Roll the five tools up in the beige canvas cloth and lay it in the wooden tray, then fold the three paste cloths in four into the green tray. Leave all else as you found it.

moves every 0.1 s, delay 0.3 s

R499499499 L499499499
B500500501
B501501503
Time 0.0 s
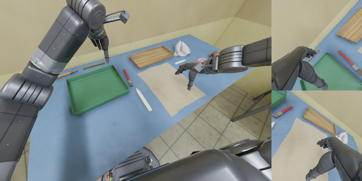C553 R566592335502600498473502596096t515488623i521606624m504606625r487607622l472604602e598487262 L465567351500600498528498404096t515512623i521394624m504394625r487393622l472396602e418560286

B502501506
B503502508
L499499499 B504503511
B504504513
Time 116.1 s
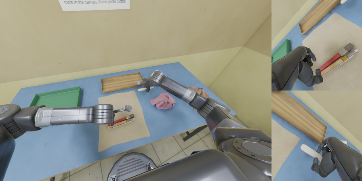C548 R518636373502600499475502597007t517531607i518562608m507545562r490543556l478541551e589597302 L462633305501599485532486406015t517474607i517431608m506457574r490460566l479461560e389572273

R487496489 L468494488503501499500
R487497489500499500500 L468494488503501499500
R488497489 L468493487504500498500
R489496489e495499503 L468492487504500498500
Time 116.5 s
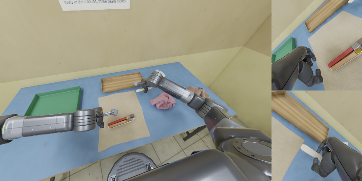C548 R514634369501600499474502597007t517531607i518562608m507545562r490543556l478541551e587598302 L449630301503599490530489405015t517474607i517431608m506457574r490460566l479460560e377569259

R488496489 L469493487504501498500
R488496489 L468494487503501498500
R488498489500499500500 L469494487503501498500
R490498490 L472494489503500499500
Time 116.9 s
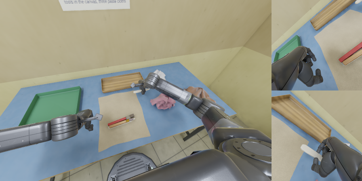C548 R510634365502600498473502596007t517531607i518562608m507545562r490543556l478541551e586598303 L438628298506600495530493405015t517474607i517431608m506457574r490460566l479460560e369566247

R491497492 L477495490503500499500
R493498494 L483496493502500499500
R496499496 L488497495
hold
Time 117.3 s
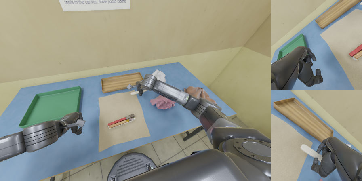C548 R505633361502600499472502596007t517531607i518562608m507545562r490543556l478541551e583600304 L425626293508600499529497404015t517474607i517431608m506457574r490460566l479460560e363562224

hold
R501499500
L500499500
L500499500
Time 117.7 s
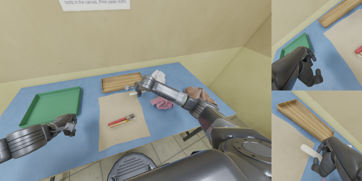C548 R503633360502600499472502596007t517531607i518562608m507545562r490543556l478541551e582600304 L421625291509600501528498404015t517474607i517431608m506457574r490460566l479461560e362560219

hold
hold
R502499501 L502499500
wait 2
L501499500
hold
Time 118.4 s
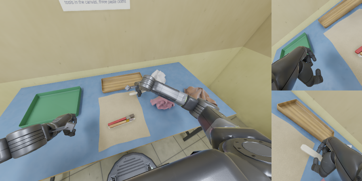C548 R503633360502600499472502596007t517531607i518562608m507545562r490543556l478541551e582600304 L421625292509600501528498404015t517474607i517431608m506457574r490460566l479460560e362560219

hold
R497500493
R493500486
R488501478500499500500
R486501474
R484501471500498500500
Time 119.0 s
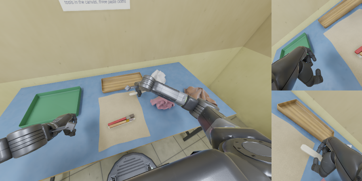C548 R502633358502600499472502596007t517531607i518562608m507545562r490543556l478541551e581601304 L421625292509600500528498404015t517474607i517431608m506457574r490460566l479460560e362560219

R484501471
R484501470
R484502470500499500500
R484502471
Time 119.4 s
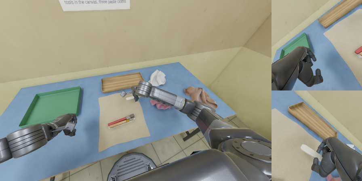C548 R496633347502600499471501596007t517531607i518562608m507545562r490543556l478541551e578604303 L421625292509600501528498404015t517474607i517431608m506457574r490460566l479461560e362560219

R484502470e486507498
R485502471499499500500
R485502471
R484503470 L501500500
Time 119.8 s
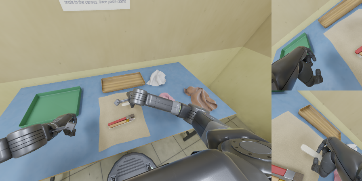C548 R489635335502600499470501595007t517531607i518562608m507545562r490543556l478541551e573608301 L421625292509600501528498404015t517474607i517431608m506457574r490460566l479460560e362560219

R484501470500499500500
R485504470500498500500
R486506472
R488509476500499500500
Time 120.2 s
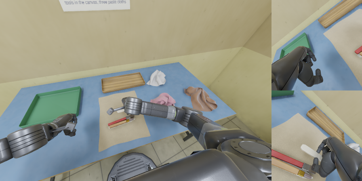C548 R483636325502600498469502595007t517531607i518562608m507545562r490543556l478541551e568611300 L421626292509600501528498404015t517474607i517431608m506457574r490460566l479461560e362560219

R491510480
R495510486
R498507490
R499504495
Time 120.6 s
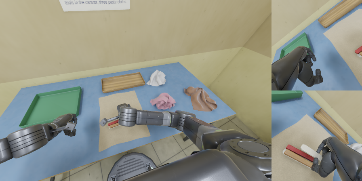C548 R478639314502600499467502594007t517531607i518562608m507545562r490543556l478541551e561616297 L421626292509600501529498404015t517474607i517431608m506457574r490460566l479460560e362561220

hold
hold
hold
hold
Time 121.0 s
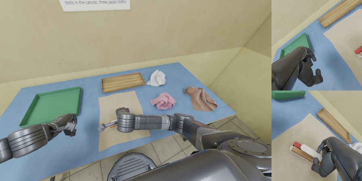C548 R476641311502600499467502594007t517531607i518562608m507545562r490543556l478541551e560617295 L421626292509600501528498404015t517474607i517431608m506457574r490460566l479460560e362561220

hold
R502499501
hold
R501499501
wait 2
R501503500
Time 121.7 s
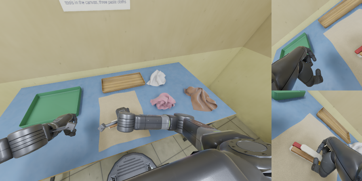C548 R477641312502600499467502594007t517531607i518562608m507545562r490543556l478541551e561617295 L421626292509600501528498404015t517474607i517431608m506457574r490460566l479460560e362561220

R501507500
R501509500500499500500e504500500
R501508500e503499501
R501505501
hold
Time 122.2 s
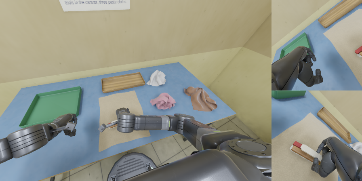C548 R477643312502600499467502594007t517531607i518562608m507545562r490543556l478541551e561617295 L421626292509600501529498404015t517474607i517431608m506457574r490460566l479461560e362561220

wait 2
Rt500504498i501494497
Rt500500499i500499500
Rt500499500i500501500
Rt500498500i500502500
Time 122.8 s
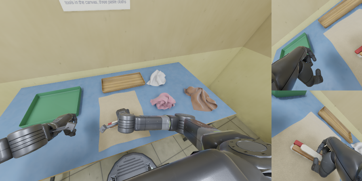C548 R477645312502600499466502594007t517531607i518562608m507545562r490543556l478541551e562617295 L421625292509600501528498404015t517474607i517431608m506457574r490460566l479460560e362561220

Rt500497501i500502500
Rt500497500i500503500
Rt500493501i499507499m500499504r500498504l500500502
Rt500495500m500498507r500499503l500499503
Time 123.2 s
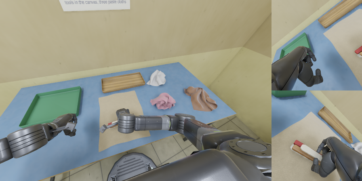C548 R477645312502600499466502594010t517529607i518564608m507545562r490543556l478541551e562617295 L421625292509600501528498404015t517474607i517431608m506457574r490460566l479460560e362561220

Rm500499508r500498507l501498506
Ri500501500m500499507r500500504l501498505
Rt500500499m500500505r500500504l500500503
Rr500500502l500500502
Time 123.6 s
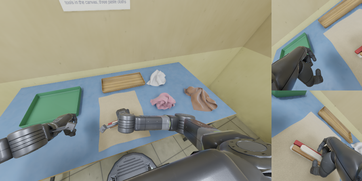C548 R477645312502600499466502594019t517523607i517570607m507543569r490542560l478540554e562617295 L421625292509600501528498404015t517474607i517431608m506457574r490460566l479460560e362561220

Rr500500502l500500502
hold
Rr500499501
R501499500r500499501
R501493500
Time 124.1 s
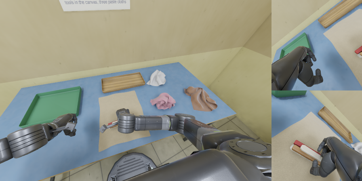C548 R477645312502600499466502594019t517523606i517570607m507543574r490541565l479539559e562617295 L421625292509600501528498404015t517474607i517431608m506457574r490460566l479461560e362561220

R502485500
R504478501r500500501
R507475501500499500500
R513477503500498500500
R520481505500497500500
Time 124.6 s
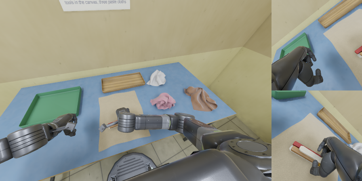C548 R477640312502600499466502594019t517523606i517570607m507543574r490540566l479539559e561616296 L421625292509600501528498404015t517474607i517431608m506457574r490460566l479461560e362561220

R528487506500496500500
R532490506500495500500e536487503
R533492507500494500500
R531492508500494500500
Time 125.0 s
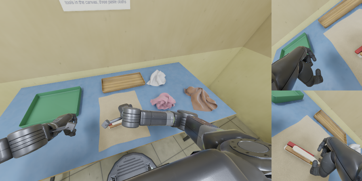C548 R483633313502600499463501593019t517523606i517570607m507543574r490540566l479539559e564614298 L421626292509600501528498404015t517474607i517431608m506457574r490460566l479461560e362561220

R527494507499495500500
R523495505499496500500
R518496503500497500500
R512497502
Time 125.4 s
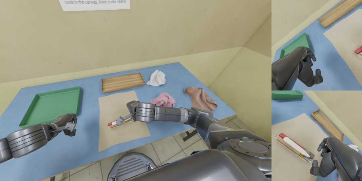C548 R496630316502600499456501590019t517523606i517570607m507543574r490540566l479539559e582607298 L421625292509600501528498404015t517474607i517431608m506457574r490460566l479460560e362560219

R506498501500499500500
R503499501
hold
hold
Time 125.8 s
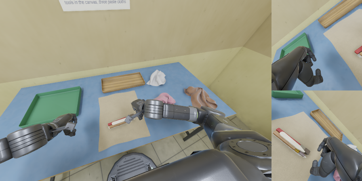C548 R501629317502600499453501588019t517523606i517570607m507543574r490540566l479539559e588605296 L421625292509600501528498404015t517474607i517431608m506457574r490460566l479460560e362560219

R500500500
hold
hold
R500500500
hold
R500500500
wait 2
B496499500
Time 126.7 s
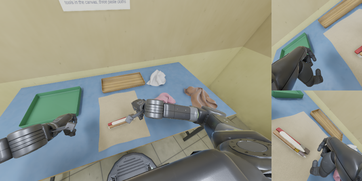C548 R501629317502600499453502588019t517523606i517570607m507543574r490540566l479539559e589604296 L421625292509600501528498404015t517474607i517431608m506457574r490460566l479460560e362560219

B485497501
B472494501
B466492502
B472494501
hold
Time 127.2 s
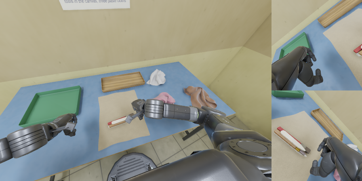C548 R501629316502600498453502588019t517523606i517570607m507543574r490540566l479539559e590604294 L421626291509600500528497404015t517474607i517431608m506457574r490460566l479460560e363560217

hold
hold
hold
hold
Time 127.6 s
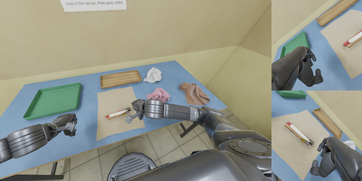C547 R500629318502600500453501588019t517523606i517570607m507543574r490540566l479539559e587605299 L420625293508600501529499404015t517474607i517431608m506457574r490460566l479460560e361561222

hold
hold
hold
hold
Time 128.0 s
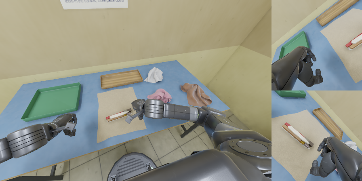C548 R501629317502600499453502588019t517523606i517570607m507543574r490540566l479539559e589604296 L421625292509600501528498404015t517474607i517431608m506457574r490460566l479460560e362560219

hold
Rt500499502i500502503m500500502
Rt501494510i499509512m499501514r500500503l500499502
Rt501482517i501523517m498514535r499503529l502496515
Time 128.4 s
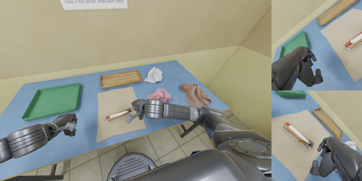C548 R501629317502600499453502588019t517523606i517570607m507543574r490540566l479539559e589604296 L421625292509600501529498404015t517474607i517431608m506457574r490460566l479460560e362560219

Rt499472515i502530513m497545547r497530552l499512540
Rt499473508i504524505m498554536r497555550l494546546
Rt498481500i504511499m500545516r497556528l492567527
Rt498492499i503504499m500526502r500540505l492554504
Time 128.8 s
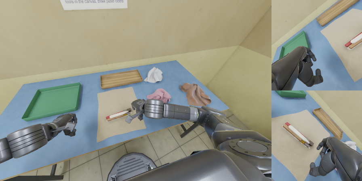C548 R501629317502600499453502588041t518512620i516587623m505548599r490539583l480536568e589604296 L421625292509600501528498404015t517474607i517431608m506457574r490460566l479460560e362560220

Rt498496499m500512500r501519498l499523495
Ri500501500m500506500r501510498l500507497
Rl501503498
hold
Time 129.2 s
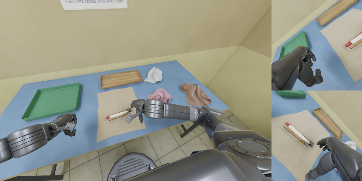C548 R501629317502600499453502588096t516488623i521606624m504603625r487600623l471600605e589604296 L421625292509600501528498404015t517474607i517431608m506457574r490460566l479460560e362560219

Lt500501501i500498502m500500501
Lt501507509i499490511m499499513r500501505l500501501
Lt502520517i501476517m498485536r499497528l501503516
Lt499528516i502469513m498455547r497470552l499489540
Lt499529508i504475505m499446536r495439549l493455546
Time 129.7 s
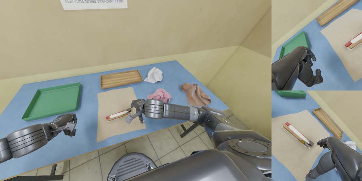C548 R501629317502600499453502588096t515487623i521606624m504606625r488607621l472602603e589604296 L421625292509600501528498404018t517476609i517428612m506457577r490460567l479461560e362560219

Li504487500m500456516r498437527l492434526
Lt498510498m500475502r501464505l492446503
Li501499500m500488500r501484498l499476494
Ll500492496
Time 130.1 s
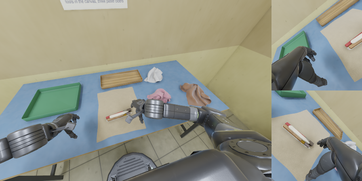C548 R501629317502600499453502588096t515487623i521606624m504606625r488607621l472602603e589604296 L421625292509600501528498404086t517506625i519396625m504412625r486420622l476437607e362560219

Lr500496499
hold
Ll500498499
hold
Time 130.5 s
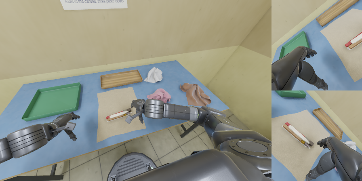C548 R501629317502600499453502588096t515487623i521606624m504606625r488607621l472602603e589604296 L421625292509600501528498404096t515512623i521395624m504394626r487393622l472397603e362560219

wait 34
Rt500501500r500499500l499500500 L501499500t500497501i500503501r500501500
R502501498t500506502i500494501m500494500r500494500l500494503 L506501500500501501500t500490501i500509501m500506499r500507500l500504502
R503503495t500511501i500489501m500489500r500488500l500490505 L512503499500503501500t500484501i500514501m500511500r500512500l501509504
R504506492t500516501i500488501m500488500r500488500l500489504 L520507499500504501500i500513500m500512500r500512500
R505507490i500488500m500488500r500488500l500489502 L524509499500505502500t500489500i500511500m500513500r500512500
R505508489t500510500i500488500m500488500r500488500l500489501 L527510499499505502500t500488500i500511500m500512500r500513500l500505503
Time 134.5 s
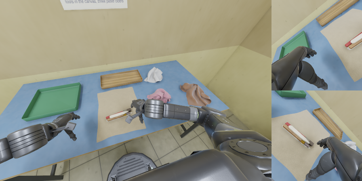C548 R501629316502600499453502588096t515490624i521602625m504603625r488603622l472598606e589605296 L422626292508600500528498404091t515506624i521401626m504397625r488398621l472398603e362561221

R505509488t500511500i500489500m500488500r500488500l500487500 L528510499499506502500t500486500i500512500m500512500r500512500l500510503
R504510488t500513500i500489500m500488500r500488500l500495500 L528510498499506502500t500488500i500511500m500512500r500512500l500515503
R504510489t500511500i500488500m500488500r500488500l500495500 L527510497500506503500t500491500i500505500m500512500r500511500l500516501
R504511491t500501500i500499500m500499500r500495500l500501500 L526510497500505503500t500498500i500505500m500505500r500505500l500511500e511514529
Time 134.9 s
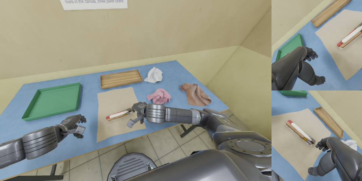C548 R503632312502600499453502588065t515506624i521586625m504587625r488587622l472583609e591606292 L431629291506600499521498402060t515490624i521416626m504413625r488414621l472406607e364566232

R504512493t501508499i500495499m500497499r500495500l500497500 L525509498500505502500t500498500i500504500m500505500r500504500l500504500e512512528
R503512496t500500499i500497500m500497500r500498500 L524510499500505502500i500503500m500501500r500502500l500502500
R502513497t500504500 L522512499499505502500t501488498i500507499m500504499
R501514498t500502500i500499500m500499500r500499500 L516517499499504501500t500499500i500502500m500501500
